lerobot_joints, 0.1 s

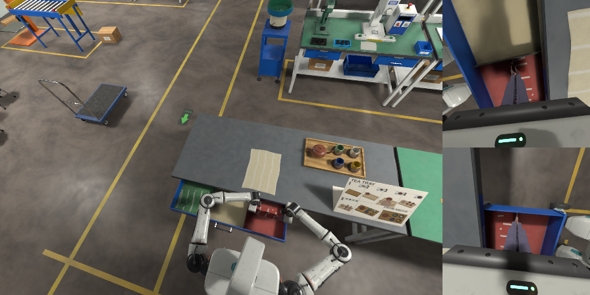R joints 91 47 -102 102 -90 77 -31, 460 -212 795, 0 5 -100, -100 7 0, 3. L joints 97 10 -109 82 -80 71 -25, 476 1 795, 0 -5 -100, 100 -8 0, 3. Torso joints 281. Base. Camera 88 20 2284, 48 20 -85, 26 -96 -8
{"right_j1.pos": 91.5, "right_j2.pos": 47.3, "right_j3.pos": -101.5, "right_j4.pos": 102.4, "right_j5.pos": -89.5, "right_j6.pos": 77.1, "right_j7.pos": -31.0, "right_grip.pos": 2, "left_j1.pos": 96.6, "left_j2.pos": 10.3, "left_j3.pos": -108.7, "left_j4.pos": 82.3, "left_j5.pos": -79.7, "left_j6.pos": 71.1, "left_j7.pos": -25.0, "left_grip.pos": 3, "t1.pos": 281.3, "forward.pos": 0.0, "left.pos": 0.0, "turn_left.pos": 0.0}

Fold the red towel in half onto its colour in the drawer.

{"right_j1.pos": 90.8, "right_j2.pos": 48.3, "right_j3.pos": -102.0, "right_j4.pos": 104.6, "right_j5.pos": -90.7, "right_j6.pos": 76.3, "right_j7.pos": -29.6, "right_grip.pos": 0, "left_j1.pos": 96.1, "left_j2.pos": 10.8, "left_j3.pos": -109.3, "left_j4.pos": 84.4, "left_j5.pos": -80.8, "left_j6.pos": 70.0, "left_j7.pos": -23.4, "left_grip.pos": 2, "t1.pos": 281.4, "forward.pos": 0.1, "left.pos": 0.0, "turn_left.pos": 0.0}
